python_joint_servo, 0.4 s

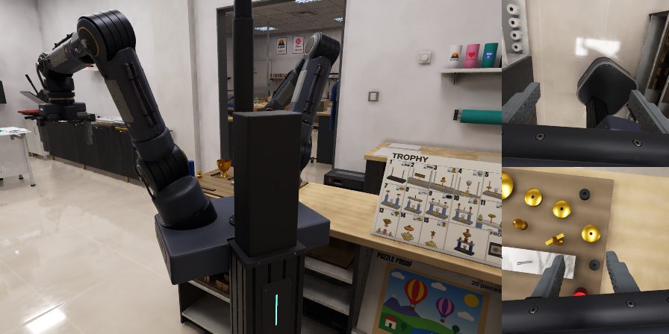R joints 7 3 -2 126 -59 41 79, 382 -358 1061, 29 -33 -90, -74 -67 1, 51. L joints 10 -11 -17 100 -21 81 4, 277 440 1184, 0 0 -100, 50 -86 0, 110. Torso joints 590. Base. Camera -768 320 1361, 88 -40 -27, -42 -91 0
right.servo_j([0.116, 0.048, -0.030, 2.200, -1.032, 0.720, 1.382])
right.gripper.move(0.051)
left.servo_j([0.180, -0.184, -0.304, 1.750, -0.368, 1.407, 0.074])
left.gripper.move(0.110)
torso.move(0.590)
base.move(0.000, 0.000, 0.000)

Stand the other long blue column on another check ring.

right.servo_j([0.013, 0.257, 0.054, 2.068, -1.086, 0.695, 1.373])
